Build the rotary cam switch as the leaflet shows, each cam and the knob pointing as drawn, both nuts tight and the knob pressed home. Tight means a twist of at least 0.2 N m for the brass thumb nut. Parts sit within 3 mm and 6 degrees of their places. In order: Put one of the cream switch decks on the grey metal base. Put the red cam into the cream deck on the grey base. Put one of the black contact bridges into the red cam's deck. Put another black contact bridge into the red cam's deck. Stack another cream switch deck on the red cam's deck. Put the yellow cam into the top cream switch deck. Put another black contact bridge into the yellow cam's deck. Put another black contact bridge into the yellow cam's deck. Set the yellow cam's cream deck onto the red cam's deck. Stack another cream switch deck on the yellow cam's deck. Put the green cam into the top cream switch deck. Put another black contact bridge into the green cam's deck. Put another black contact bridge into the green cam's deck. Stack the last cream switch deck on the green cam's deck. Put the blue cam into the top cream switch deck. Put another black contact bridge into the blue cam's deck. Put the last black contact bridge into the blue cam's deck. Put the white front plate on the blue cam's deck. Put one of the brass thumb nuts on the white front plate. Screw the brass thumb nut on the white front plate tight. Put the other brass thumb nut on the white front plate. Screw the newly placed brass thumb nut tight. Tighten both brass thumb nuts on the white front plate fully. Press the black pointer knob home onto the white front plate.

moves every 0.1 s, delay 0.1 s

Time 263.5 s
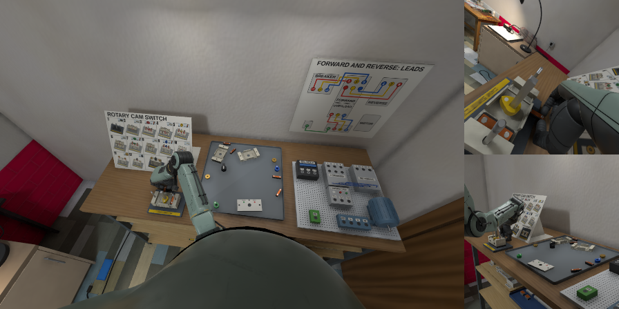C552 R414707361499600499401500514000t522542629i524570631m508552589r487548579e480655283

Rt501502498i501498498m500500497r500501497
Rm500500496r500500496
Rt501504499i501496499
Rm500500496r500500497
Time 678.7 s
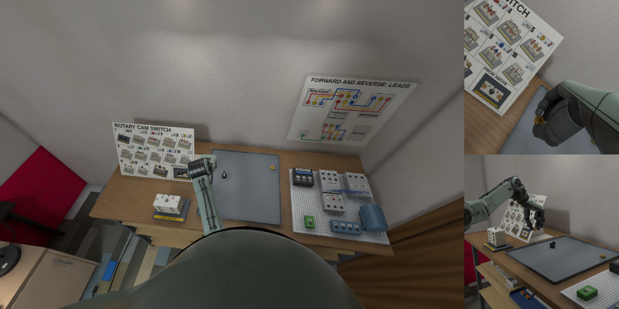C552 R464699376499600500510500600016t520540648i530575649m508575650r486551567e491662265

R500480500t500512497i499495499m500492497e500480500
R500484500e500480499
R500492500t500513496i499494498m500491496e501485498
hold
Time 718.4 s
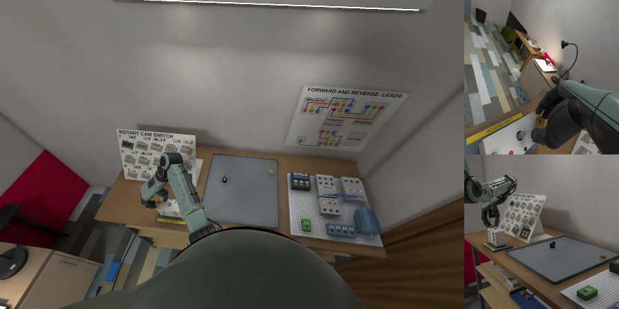C552 R409708343501600499411500455030t519531649i530580650m508581650r487548580e475653286

R500500500499485500500
R500500500500486500500
R499500500500486500500
R499500500500486500500
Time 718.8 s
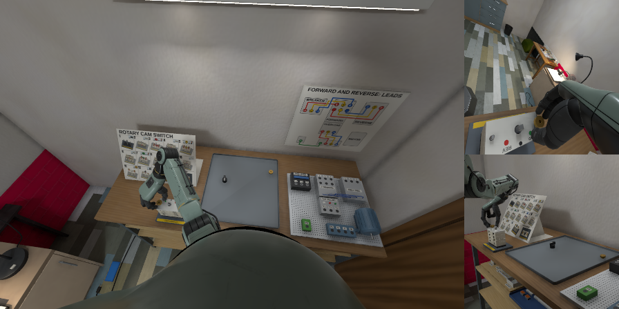C552 R409708343501600499423500436030t519531649i530580650m508581650r487548580e471649292

R500500500500487499500
R500501500500487499500
R500500500500488500500
R500500500500488500500
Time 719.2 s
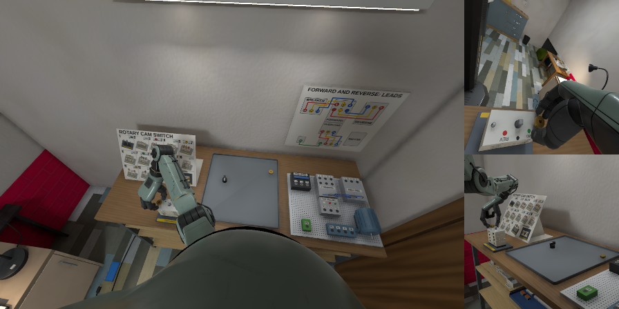C552 R409708343501600499441500419030t519531649i530580650m508581650r487548580e466644297

R500500500500488500500
R500500500500490500500
R500499500500494500500
hold
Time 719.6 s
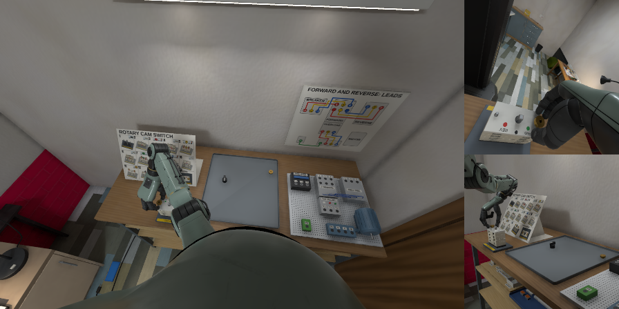C552 R409708343501600500455500411030t519531649i530580650m508581650r487548580e463640300

R500500500
hold
Rt500503500i500498500m500498500
Rt500507500i500495500m500495500
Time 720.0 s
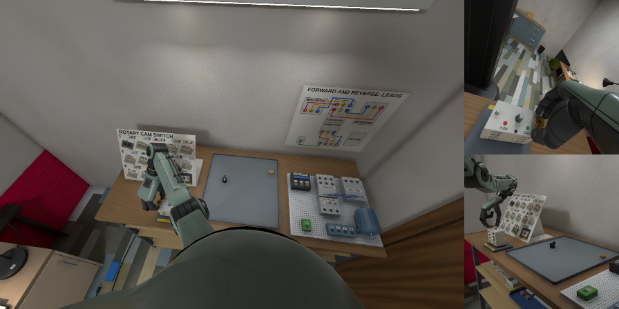C552 R409708343501600500455500411030t519531649i530580650m508581650r487548580e463640300

Ri500494500m500495500
Rt500506500i500494500m500495500
Rt500501500i500494500m500495500
Rt500502499i500498499m500498500
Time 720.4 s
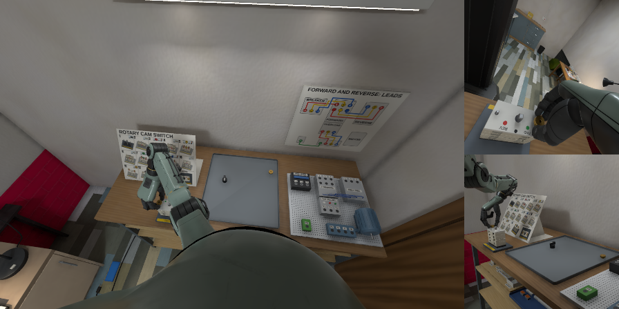C552 R409708343501600500455500411020t519537649i530575650m508576650r487548580e463640300

Rt501508498i500497499m500498499r500500499
Rt502515496i499495498m500496498r500500497
R500500500500501500500t501514496r500500496
R501500500500505500500i499494498
R501500500500509500500t501512497r500500496
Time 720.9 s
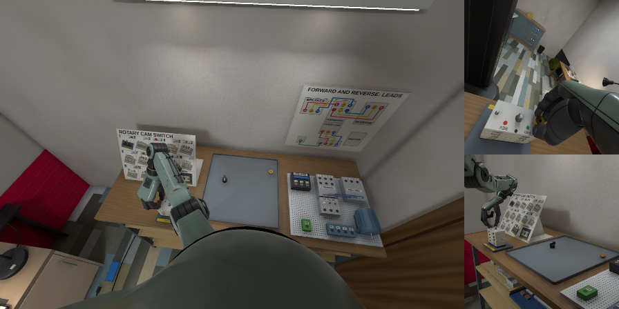C552 R409708343501600500455500411016t519539649i531574650m508574650r487548577e463640300

R501500500500511500500i499493498m499495498
R501500500500512500500r500500497
R501500500500513500500t503511497r500501497
R501500500500513500500
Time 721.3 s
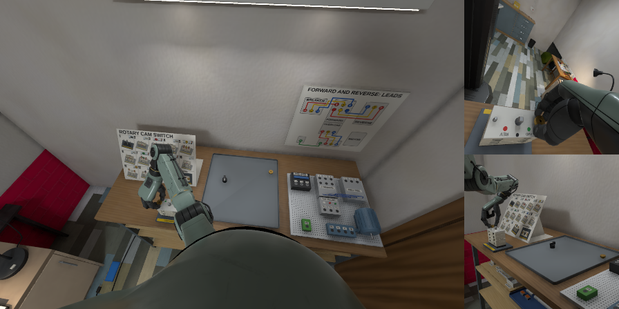C552 R409709343501600499441500419016t518539649i531574650m508574650r487548573e467644297

R500500500500513500500r500501497
R500499499500513500500t503513497i498493498m500494498r500501497
R501500499500514500500t503511497m500495498
R501500499500514500500r500501498
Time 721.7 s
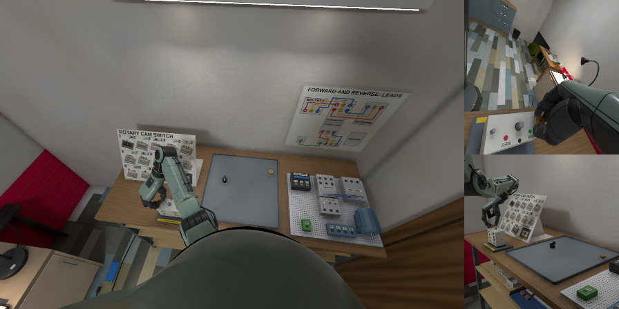C552 R409708343501600499424500435016t519539649i531574650m508574650r486550569e472649291

R501500499500514500500t503513496r500502499
R501500500500515500500t503514496i499492498m500494498
R501499499500515500500t503516495i499491497m500494497
R501500499501515500500
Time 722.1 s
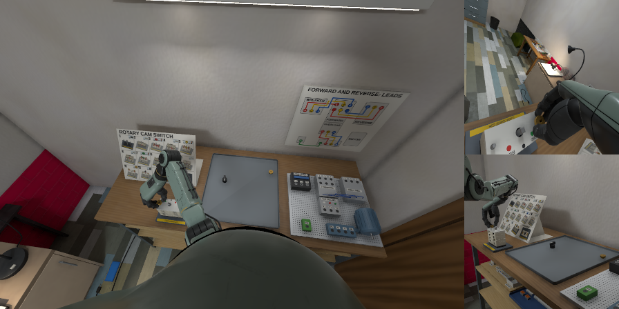C552 R409708343501600498411500454016t519539649i531574650m508574650r486552567e475653286

R500500499501515500500m500493497
R500499499500516500500
R500499499500516501500
R500499499500516501500
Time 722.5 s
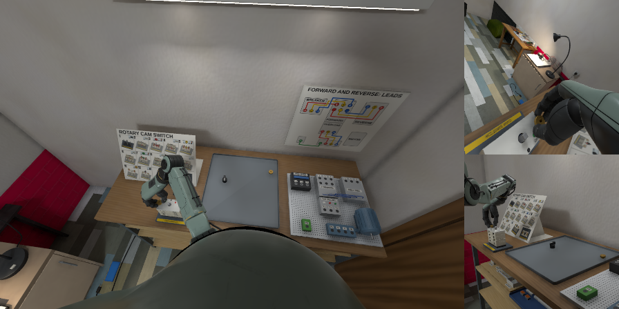C552 R409709343501600498404501473015t519540649i531573650m508574649r486552568e478655281

R500499499501517500500
R500499499501516500500
R500499499500516500500
R500500499500517500500
